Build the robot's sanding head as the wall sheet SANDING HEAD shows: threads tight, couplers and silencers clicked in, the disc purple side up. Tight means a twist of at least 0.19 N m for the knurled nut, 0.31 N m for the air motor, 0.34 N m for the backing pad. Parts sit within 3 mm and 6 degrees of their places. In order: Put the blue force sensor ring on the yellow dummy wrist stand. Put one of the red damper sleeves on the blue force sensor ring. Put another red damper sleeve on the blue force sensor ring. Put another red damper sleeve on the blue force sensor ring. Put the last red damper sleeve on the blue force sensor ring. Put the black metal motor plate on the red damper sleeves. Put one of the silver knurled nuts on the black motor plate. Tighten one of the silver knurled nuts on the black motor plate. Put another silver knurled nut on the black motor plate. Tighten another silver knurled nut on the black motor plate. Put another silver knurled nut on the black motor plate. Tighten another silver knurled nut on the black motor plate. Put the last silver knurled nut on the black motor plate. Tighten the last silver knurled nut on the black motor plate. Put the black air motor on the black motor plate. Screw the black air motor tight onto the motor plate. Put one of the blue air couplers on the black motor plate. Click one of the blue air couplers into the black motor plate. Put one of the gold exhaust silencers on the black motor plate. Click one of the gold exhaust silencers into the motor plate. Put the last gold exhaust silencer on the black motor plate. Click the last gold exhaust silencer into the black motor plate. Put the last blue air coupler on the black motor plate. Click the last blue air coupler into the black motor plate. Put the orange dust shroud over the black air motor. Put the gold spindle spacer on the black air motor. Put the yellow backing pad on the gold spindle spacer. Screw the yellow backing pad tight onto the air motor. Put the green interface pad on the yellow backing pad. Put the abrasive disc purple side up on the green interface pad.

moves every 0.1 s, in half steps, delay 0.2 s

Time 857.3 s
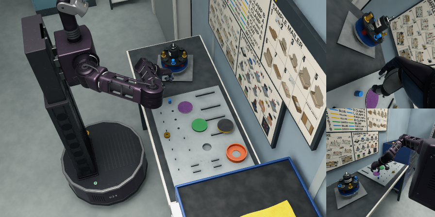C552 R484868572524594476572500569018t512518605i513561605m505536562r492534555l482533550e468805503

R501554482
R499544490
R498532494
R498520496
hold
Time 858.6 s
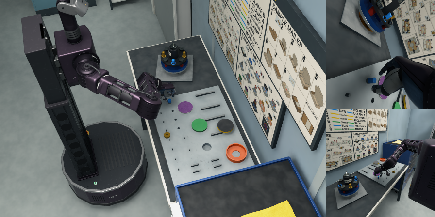C552 R485881566523594475574500567018t512518605i513561605m505536562r492534555l482533550e466814499

R496508500t500501500
R498510502t500502500
R498512502t500501500i500498500
R500510502t500502500i500499500
R500506502t500504499i500497499m500500499r500500499l500500499
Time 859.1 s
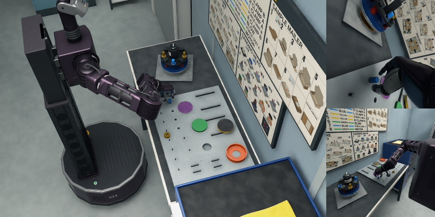C552 R484884566523594475574500567016t512520605i513560605m505536562r492534555l482533550e466815499

R500504502t500500499i500499500m500500501r499500500l500500501
R498504502t500499500m500500501l500500501
Rr500500501
hold
hold
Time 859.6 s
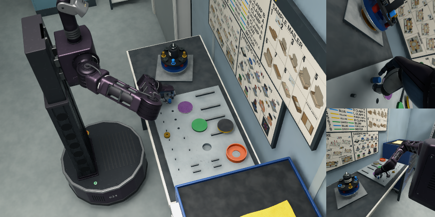C552 R484885566523594475574500567015t512520604i513559605m505536563r492533556l482533550e466816500

Rt500505500i500495500
hold
Rt500505500i500495500
Rt500504500i500495500
Rt500504500i500495500
Rt500504500i501495500
Rt500502499i500497499
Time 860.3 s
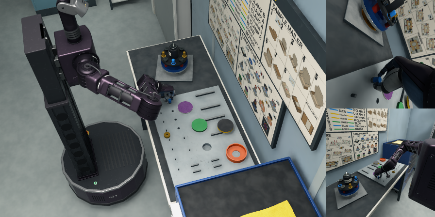C552 R484885566523594475574500567005t513526605i513552606m505536563r492533556l482533550e466816500

Rt501507497i501493497m500500498r500500498l500500498
Rt501508497i501492497m500500497l501500498
Rr500500497l501500498
Rm500500497l501500498
Rr500500498l500500498
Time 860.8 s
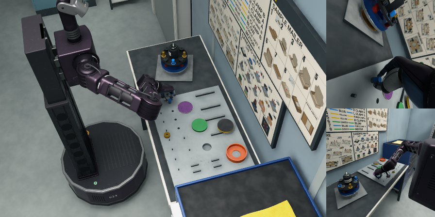C552 R484885566523594475574500567004t513527604i513551605m505537560r492533554l482533548e466816500

Rm500500497r500500498l500500498
hold
Rm500500497r500500498l500500498
hold
R498496500
R498492500
R498490502m500501499r500501499l500501499
R500488502
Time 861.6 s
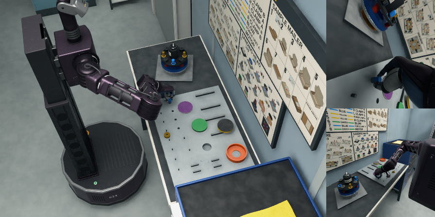C552 R484885566523594475574500567004t513527604i513551605m506537555r492533550l482533545e466816500

R500486502
R500486502
R498486502r499501499
R498488502
R498490500
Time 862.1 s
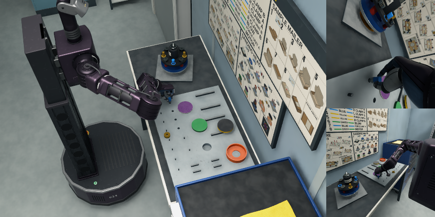C552 R484882566523594475574500567004t513527604i513551605m506538554r492534549l482534544e466814499

R500492500
R500494502
hold
R498498502
hold
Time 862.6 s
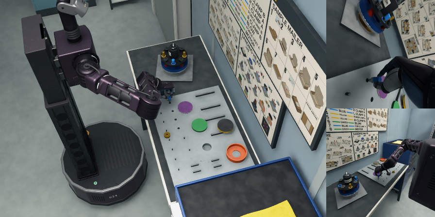C552 R484880566523594475574500567004t513527604i513551605m506538554r491535548l482534544e465813499

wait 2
R500492504
R499484508
R499470514
R497460518
R498448524
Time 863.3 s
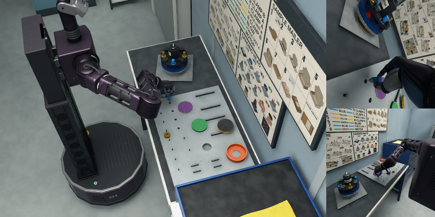C552 R484877567523594475574500567004t513527604i513551605m506538554r491535548l482534544e466811499

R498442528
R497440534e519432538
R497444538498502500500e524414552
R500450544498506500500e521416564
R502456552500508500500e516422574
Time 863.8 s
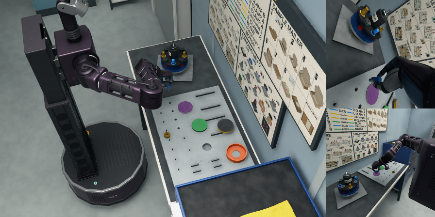C552 R484863574523594475574500567004t513528604i513551605m506538554r491535548l482534544e470798507

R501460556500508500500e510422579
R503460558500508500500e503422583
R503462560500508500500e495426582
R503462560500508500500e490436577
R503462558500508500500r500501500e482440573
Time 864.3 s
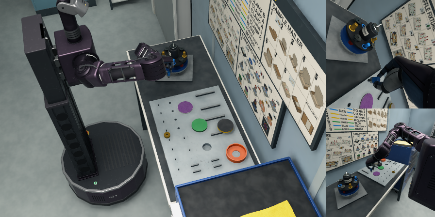C552 R485853588521594473579500561000t513532603i514545604m506538554r491535548l482534544e473779527

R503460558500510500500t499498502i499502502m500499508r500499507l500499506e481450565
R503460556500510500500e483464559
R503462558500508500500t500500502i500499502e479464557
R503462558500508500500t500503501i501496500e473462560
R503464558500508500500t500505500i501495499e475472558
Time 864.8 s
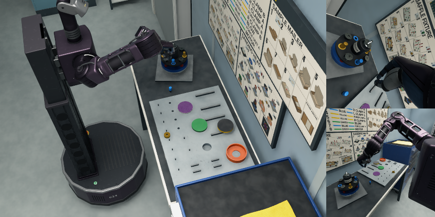C552 R487843603518594471584500555000t513532604i513547606m506537562r491534555l482533549e468767544

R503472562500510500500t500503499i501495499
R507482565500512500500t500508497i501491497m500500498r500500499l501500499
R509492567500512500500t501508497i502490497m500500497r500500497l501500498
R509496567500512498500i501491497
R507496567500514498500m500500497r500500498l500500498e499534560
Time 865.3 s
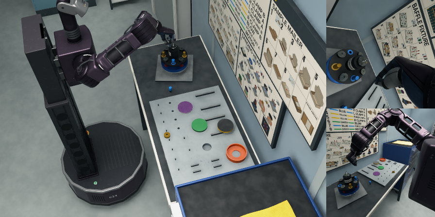C552 R488837618515594469589501547000t512534604i515542605m506537560r491534554l482533549e464765560

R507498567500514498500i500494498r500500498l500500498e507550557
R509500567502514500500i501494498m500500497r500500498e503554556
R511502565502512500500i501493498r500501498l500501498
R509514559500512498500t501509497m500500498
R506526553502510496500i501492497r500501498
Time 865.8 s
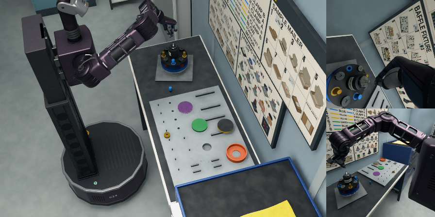C552 R491837635511594468594501535000t512534605i514542605m506537556r491534551l482534546e464775575

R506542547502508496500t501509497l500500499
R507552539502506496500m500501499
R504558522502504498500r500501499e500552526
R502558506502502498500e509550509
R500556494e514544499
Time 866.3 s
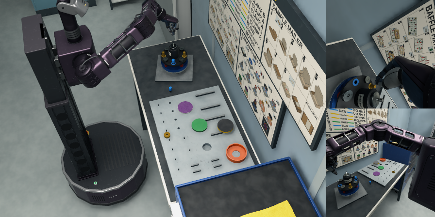C552 R493848646510594468596499529000t512534604i514542605m506538555r491535549l482534544e460787587

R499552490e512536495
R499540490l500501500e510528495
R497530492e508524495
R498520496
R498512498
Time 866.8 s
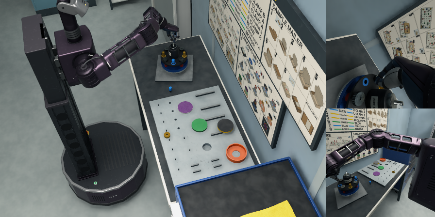C552 R493859644511594469596498528000t512534604i514542605m506538554r491536548l482535544e463795587

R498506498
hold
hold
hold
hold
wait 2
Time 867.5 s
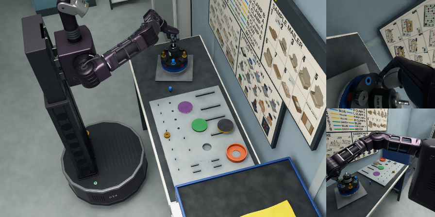C552 R493861644511594469596498528000t512534604i514542605m506538554r491536548l482535544e464797586

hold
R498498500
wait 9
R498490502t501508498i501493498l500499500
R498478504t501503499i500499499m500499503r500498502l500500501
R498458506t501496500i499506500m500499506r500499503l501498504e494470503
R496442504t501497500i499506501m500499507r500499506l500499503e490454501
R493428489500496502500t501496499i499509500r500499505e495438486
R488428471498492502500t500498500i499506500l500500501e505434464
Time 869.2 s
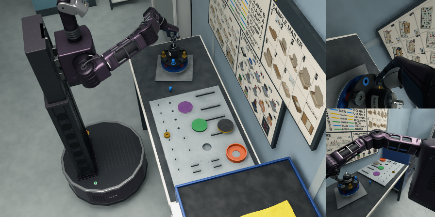C552 R493856645511594469596498528000t512532605i514543605m506537559r491535551l482533547e462791587

R488444445498488502500t500494500i499508499l501500501e517438441
R486468427498486502500t500496500r500500501l501500501e528454422
R487486413498484502500t500492500i499509500l500500501e525454414
R487494409498484500500t500495500i500505500l500500501e508440420
R485506409498484500500t500492500i500507500l500500501e500440428
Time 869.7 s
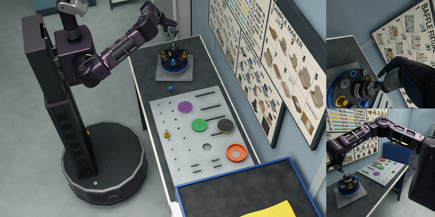C552 R491843633513594469593500537006t513526604i513553605m506536562r492534555l482533548e466777571

R485516412500486502500i500505500e504462430
R487534419500490502500
R490548423
R490554427498498500500
R490556429498496500500
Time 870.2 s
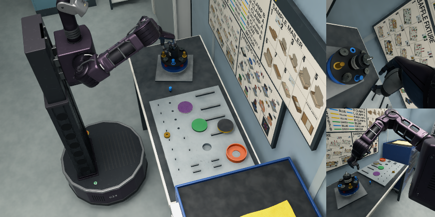C552 R488847611517594471588499548019t513517604i513561605m506536562r492534556l482533549e468770554

R492558429
R492562431500496502500
R492568447
R495572465
R497572484
